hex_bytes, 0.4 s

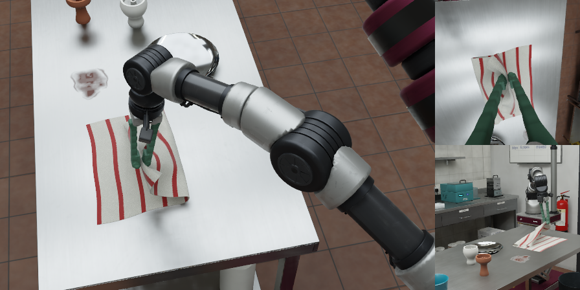R -164 1029 784, -16 99 -5, -95 -16 -27, 3. Camera 2044, 0 78 63, 100 0 0

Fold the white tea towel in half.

7F897DA046817E784FF20
